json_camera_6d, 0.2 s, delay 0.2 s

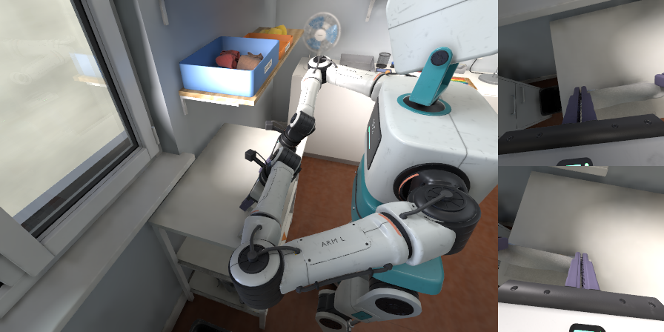R 55 16 939, -43 57 70, 31 -63 71, 4. L -13 130 811, -41 55 73, 39 -62 68, 4. Base. Camera 1545, -2 -75 -66
{"right": {"position": [0.055, 0.016, 0.939], "rotation": [-0.845, -0.526, -0.092, 0.315, -0.630, 0.710], "gripper": 0.004}, "left": {"position": [-0.013, 0.130, 0.811], "rotation": [-0.823, -0.567, -0.043, 0.389, -0.616, 0.685], "gripper": 0.004}, "base": [0.000, 0.000, 0.000]}

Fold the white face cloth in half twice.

{"right": {"position": [0.002, -0.009, 0.939], "rotation": [-0.828, -0.545, -0.127, 0.309, -0.634, 0.709], "gripper": 0.000}, "left": {"position": [-0.069, 0.105, 0.814], "rotation": [-0.803, -0.590, -0.078, 0.388, -0.618, 0.684], "gripper": 0.000}, "base": [0.000, 0.000, 0.000]}
